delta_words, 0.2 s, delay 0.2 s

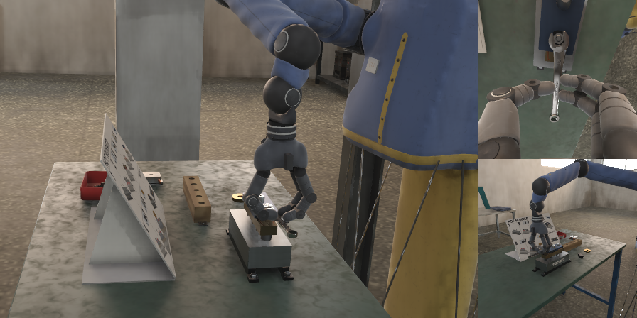R 109 464 1137, 5 100 2, 95 -5 30, 6, tips 0 -15 159, 15 13 161, -15 12 161. Base. Camera 604, 2 29 96, 100 -5 0

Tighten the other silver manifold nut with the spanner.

R left 23 near 5 cw 17 close 6t500511493i500488493m500491495 B500500500
